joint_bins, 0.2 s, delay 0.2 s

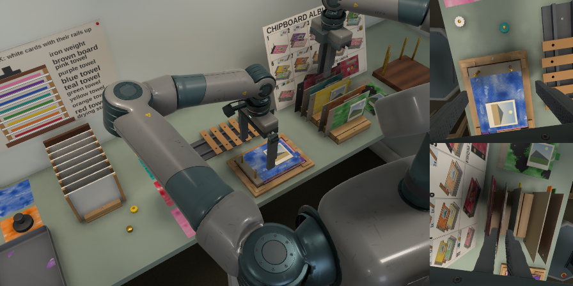R joints 98 36 -91 82 -84 94 -55, 691 -243 172, 0 1 -100, -98 -19 0, 16. L joints 100 24 -105 112 -86 77 7, 533 60 87, 1 0 -100, 98 19 1, 128. Torso joints 626. Camera -182 380 966, 66 -18 -73, -33 -94 -7

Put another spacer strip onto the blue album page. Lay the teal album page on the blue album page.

128 128 128 129 128 128 128 32 122 133 127 104 127 128 101 255 128
